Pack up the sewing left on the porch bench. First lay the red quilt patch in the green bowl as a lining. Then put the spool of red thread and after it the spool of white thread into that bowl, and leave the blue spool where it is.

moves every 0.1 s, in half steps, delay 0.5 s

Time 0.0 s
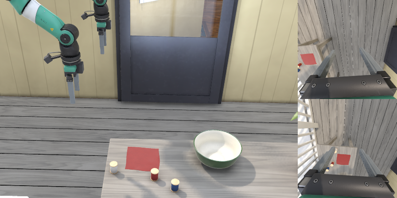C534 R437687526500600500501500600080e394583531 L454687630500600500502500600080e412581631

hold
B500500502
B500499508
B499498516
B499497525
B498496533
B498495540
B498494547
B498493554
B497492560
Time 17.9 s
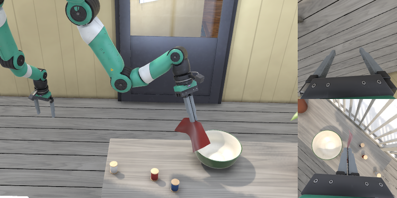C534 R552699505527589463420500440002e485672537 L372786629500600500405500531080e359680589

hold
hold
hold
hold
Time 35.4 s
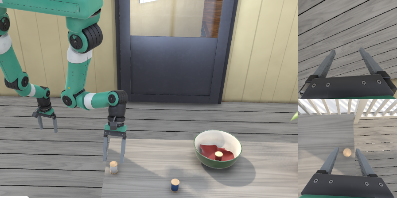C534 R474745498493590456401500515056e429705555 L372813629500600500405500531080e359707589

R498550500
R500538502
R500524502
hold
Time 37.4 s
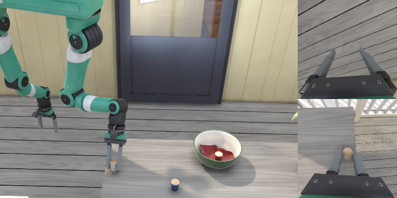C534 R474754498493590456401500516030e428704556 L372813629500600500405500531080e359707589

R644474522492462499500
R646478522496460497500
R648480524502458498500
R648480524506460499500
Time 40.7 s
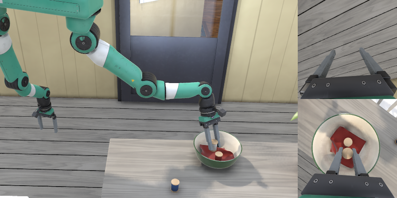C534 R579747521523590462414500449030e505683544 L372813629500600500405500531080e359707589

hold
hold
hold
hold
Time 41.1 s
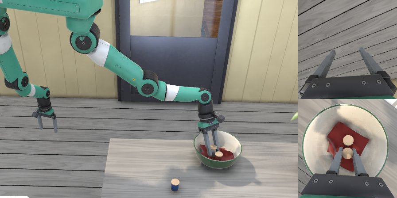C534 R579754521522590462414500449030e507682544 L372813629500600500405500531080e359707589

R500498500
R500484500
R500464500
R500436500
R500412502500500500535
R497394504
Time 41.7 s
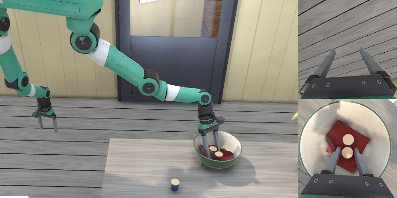C534 R579756521522590462414500449045e508681545 L372813629500600500405500531080e359707589

R495384507
R489388516
R483400527
R477420539
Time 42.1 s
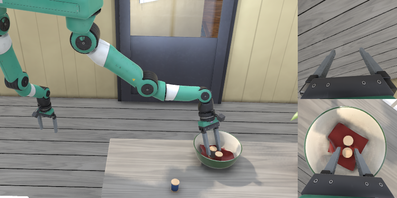C534 R579751521522590462414500449045e506683544 L372813629500600500405500531080e359707589

R474440544
R477460541
R482472533
R488484520
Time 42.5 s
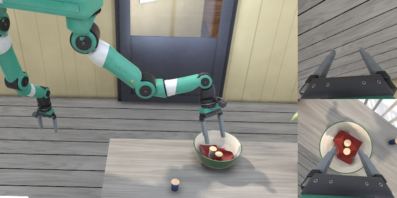C534 R578734522523590462414501449080e505684545 L372813628500600500405500531080e359707589

hold
hold
hold
hold
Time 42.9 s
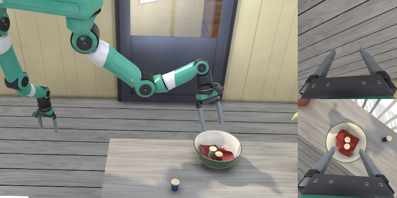C534 R574722528523590462414500449080e504685548 L372813629500600500405500531080e359707589

hold
hold
hold
hold
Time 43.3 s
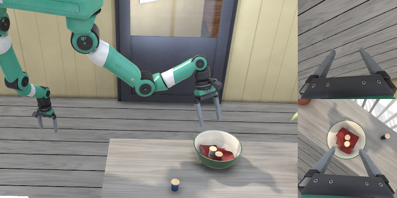C534 R573720531523590462414500449080e504685549 L372813629500600500405500531080e359707589

hold
hold
hold
hold
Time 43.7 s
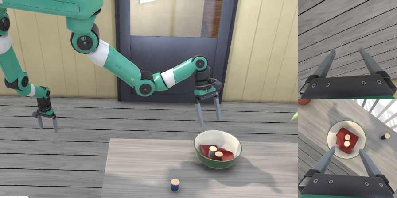C534 R573720531522590462414500449080e504685549 L372813629500600500405500531080e359707589

hold
hold
hold
hold
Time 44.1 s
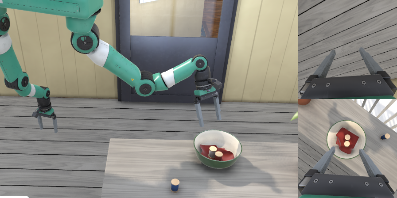C534 R573720531522590462414500449080e504685549 L372813629500600500405500531080e359707589

done
